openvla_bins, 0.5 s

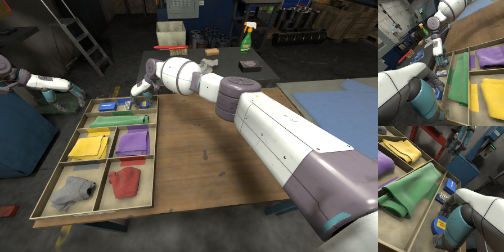R -270 -131 860, 0 57 82, -100 5 -4, 51, tips 21 23 153, 30 93 154, 5 94 154. L -544 -96 668, 0 63 77, -76 50 -41, 45, tips 21 -26 154, 30 -90 155, 6 -91 155. Base. Head -6 50. Camera 1408, 0 -64 -77

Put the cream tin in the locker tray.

128 128 128 128 128 128 126 127 116 129 128 137 128 128 134 129 128 128 128 128 128 128 96 128 128 128 128 128 128 128 128 128 128 128 128 128 128
